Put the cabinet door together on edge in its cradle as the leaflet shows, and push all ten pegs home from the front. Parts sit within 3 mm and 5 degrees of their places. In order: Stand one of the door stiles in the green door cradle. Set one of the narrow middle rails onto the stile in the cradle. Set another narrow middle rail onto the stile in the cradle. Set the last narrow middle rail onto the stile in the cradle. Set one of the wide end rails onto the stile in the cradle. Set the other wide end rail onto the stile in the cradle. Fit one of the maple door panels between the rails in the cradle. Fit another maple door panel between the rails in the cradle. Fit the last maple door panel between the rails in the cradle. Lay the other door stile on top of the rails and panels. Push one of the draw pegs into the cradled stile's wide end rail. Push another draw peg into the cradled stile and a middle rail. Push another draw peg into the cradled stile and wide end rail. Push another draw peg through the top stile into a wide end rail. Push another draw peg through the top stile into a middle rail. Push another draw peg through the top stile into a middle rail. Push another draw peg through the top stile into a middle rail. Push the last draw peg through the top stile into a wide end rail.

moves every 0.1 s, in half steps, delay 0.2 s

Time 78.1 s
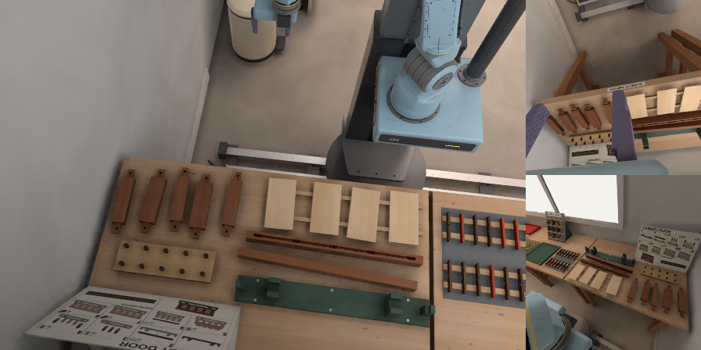C566 R507742461500600499599500487072e586676452

hold
R500494500
R500482500e500482500
R500466500e500464500
R500454500e500456500
R500450500e503458501
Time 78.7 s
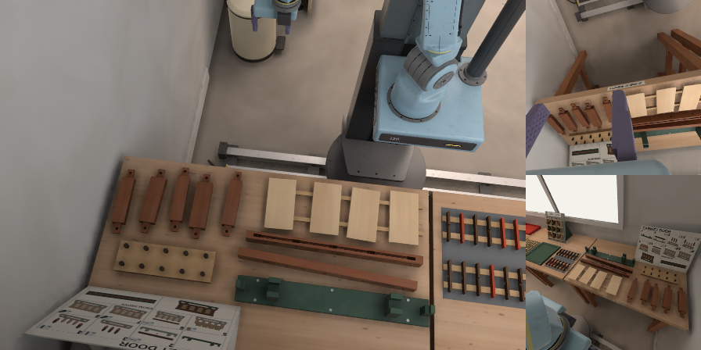C566 R507737461500600499599500487072e587672453

R500452500e503458501
R500456500e500458500
R500462500e499458498
R500472500e497458499
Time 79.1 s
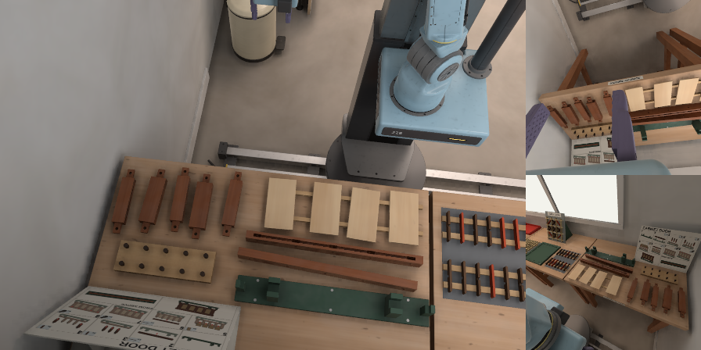C566 R507727461500600499599500487072e587663453

R500486500e497474499
hold
hold
hold
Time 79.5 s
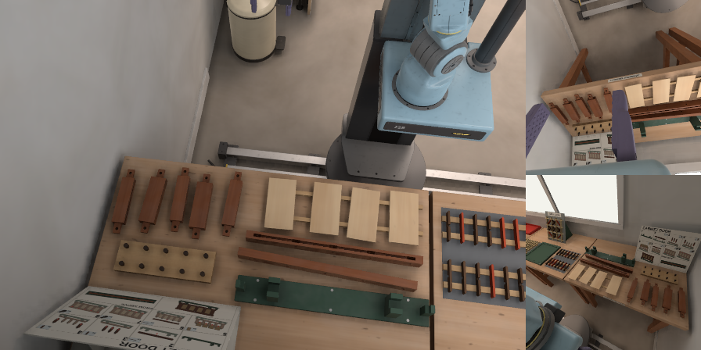C566 R507723461500600499599500487072e586657452

hold
R505512479500508500460
R511528455500516500500
R517542432500524500500
R522550415497530499500
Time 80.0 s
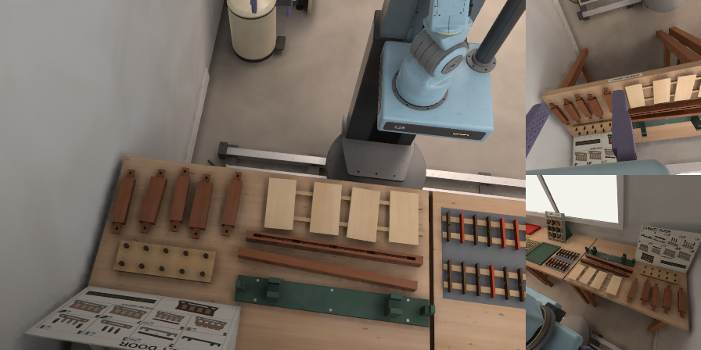C566 R508725458500600499598500483069e587657452

R523554408497534499500
R523558408500534500500
R524558405500534500500
R524558405497536499500
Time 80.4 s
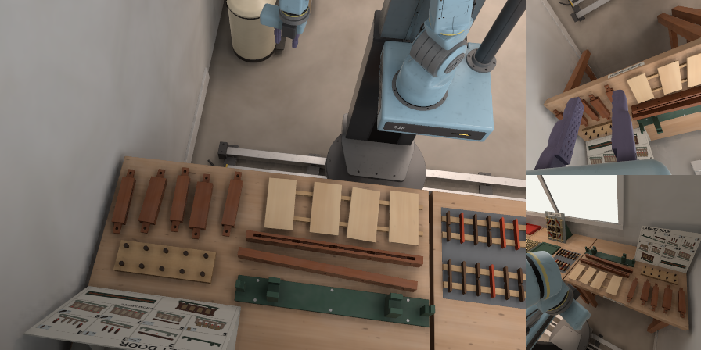C566 R513736440500600498592499461032e588657447

R524558405497536499500
R523558406497534499500
R524558404498536501500
R524558405500536500500
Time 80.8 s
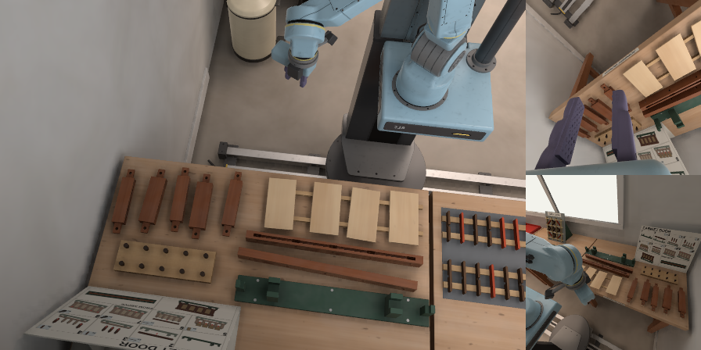C566 R518749419501600497579498438032e586659439

R524558405499534498500
R523558406497534499500
R523558406498534501500
R524558404498536501500
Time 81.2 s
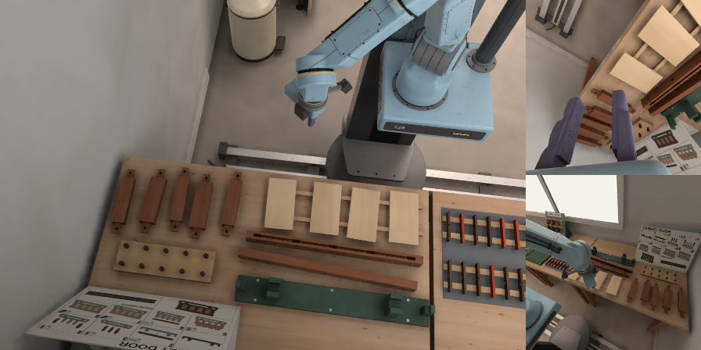C566 R524762399501600497560497420032e583664425

R523558406497536499500
R523558408497534499500
R523558406498534501500
R524558405498534501500
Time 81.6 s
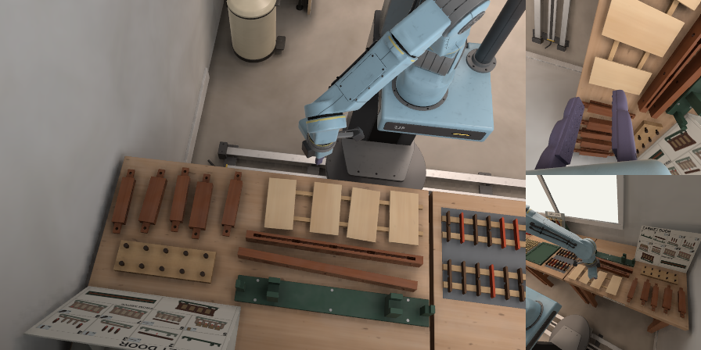C566 R529774379501600495537495407032e583672409

R523558406497534499500
R523560406497536499500
R521558409498534501500
R521562409498532501500
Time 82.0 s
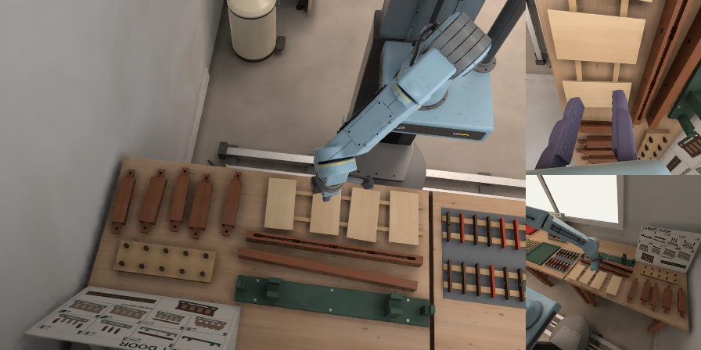C566 R535787358500600494512494401032e585684392

R518570423497528499500
R513574444497520499500
R507562467498510501500
R503544486500504500500
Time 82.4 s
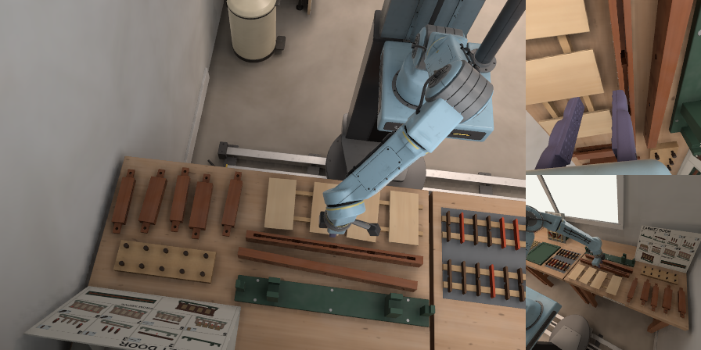C566 R539802340499600494489494401032e588699378

R499524498
hold
hold
R500498500
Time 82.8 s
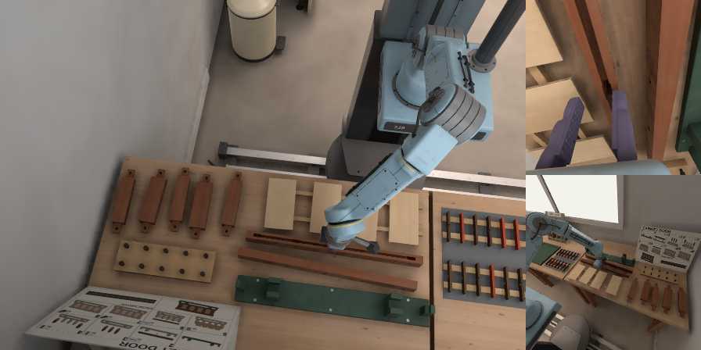C566 R540810337499600494486494401032e587703375

R499502498
R499516492497502499500
R499530485
R498532490497500499500
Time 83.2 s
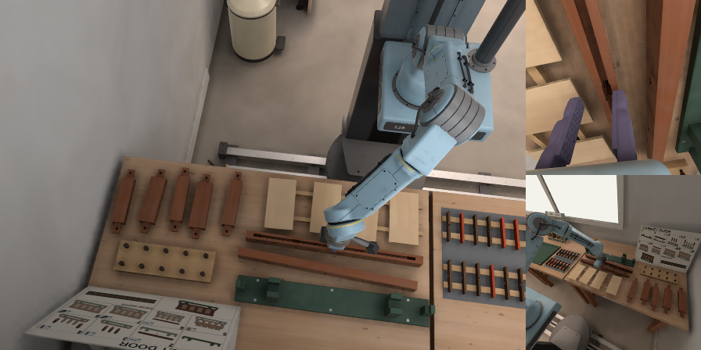C566 R540811336499600493485493401032e587704375

R500504500500500500500
hold
hold
hold
